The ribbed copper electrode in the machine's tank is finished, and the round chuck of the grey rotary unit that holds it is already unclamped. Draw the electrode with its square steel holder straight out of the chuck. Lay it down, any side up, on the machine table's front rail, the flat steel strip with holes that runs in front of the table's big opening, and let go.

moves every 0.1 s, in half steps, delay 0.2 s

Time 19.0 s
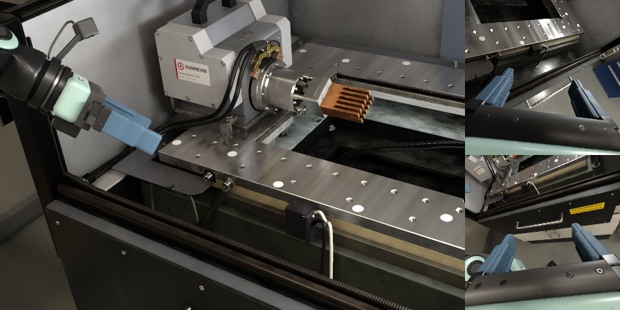C532 R503604331518556581587529460094e426561251 L465605438577563505528473408094e397554365

hold
R500494500e498492506 L502494501
R503478499e495472516 L502478501e499482502
R504456500e494450525 L504458500e500464500
R506438502501500498500e492434528 L506438502501500498500e504450498
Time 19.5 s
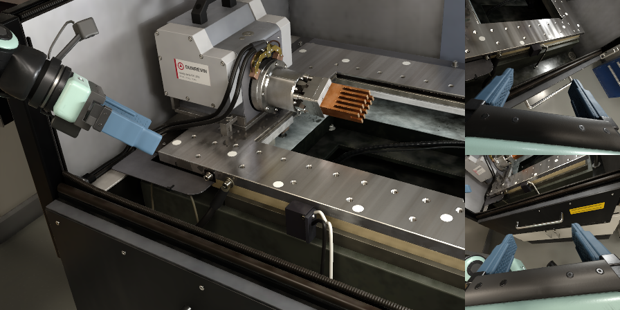C532 R503604331518556581587529461094e426560251 L465604438577563506528473408094e397554365

R508430503e491428530 L506430502e509442497
R504432500e490430527 L504432500e515442495
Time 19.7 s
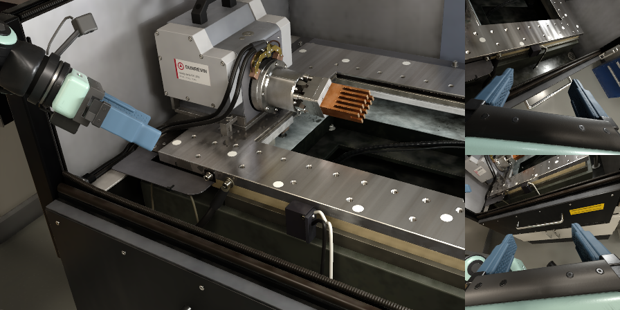C532 R503600331518556581587529461094e425556253 L465601438578563506528473408094e397550365

R500444500e491436525 L500444500e518446495
R496464500499500502500e490448522 L494464498499500502500e519456496
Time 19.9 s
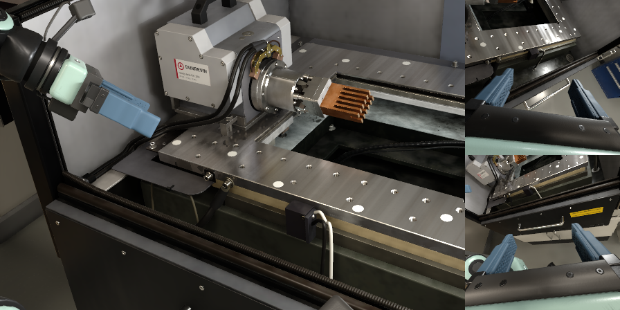C532 R504595331518555581587529461094e425550256 L465596439578562506528473408094e398546364

R494484498e492468516
R496498500e495484511
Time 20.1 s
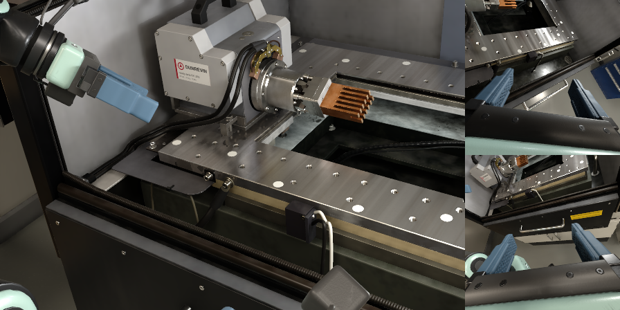C532 R504590331519555581587529461094e424546257 L465591439578562506528473408094e400542364

hold
hold
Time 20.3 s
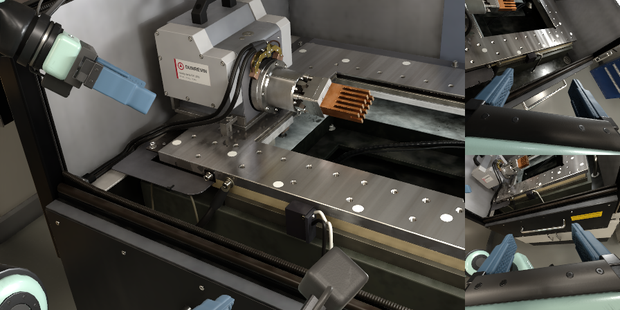C532 R504589331518556581587529460094e423544258 L465590439577563506528473408094e401540364

L496498500
hold
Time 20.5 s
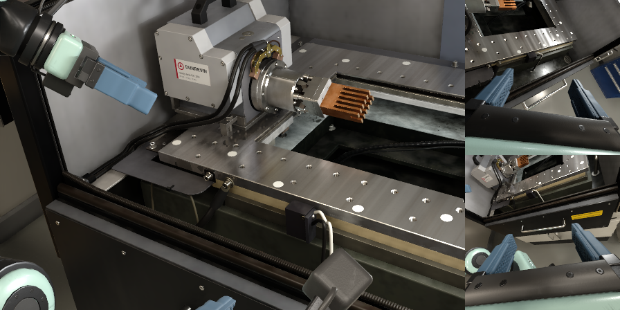C532 R503590331518556581587529461094e423544259 L464590438577563506529473408094e401540364

hold
L511500509503504502500
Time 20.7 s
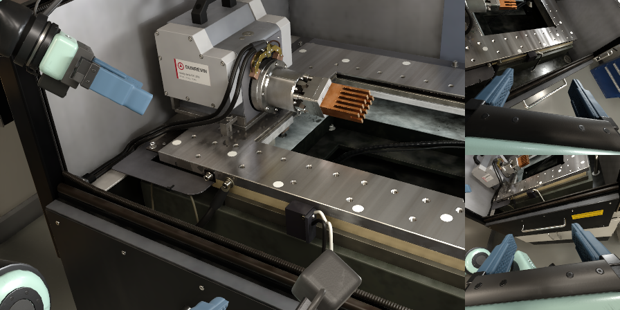C532 R503589331518556581587529460094e423544259 L464590438577563506529473408094e401540364

L519502522509508504500
L538506544519514507500
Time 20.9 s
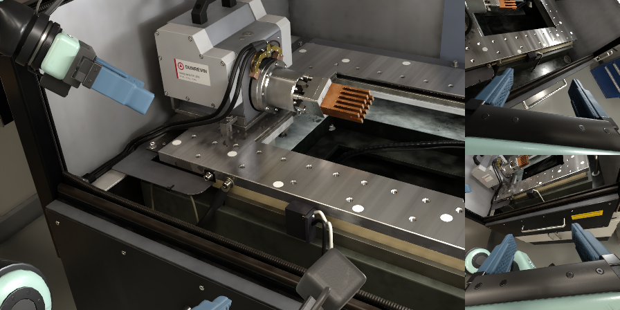C532 R504590331518556581587529461094e423544259 L465590439577563506528473408094e401540364

L558510566528520511500
L572514580535524513500
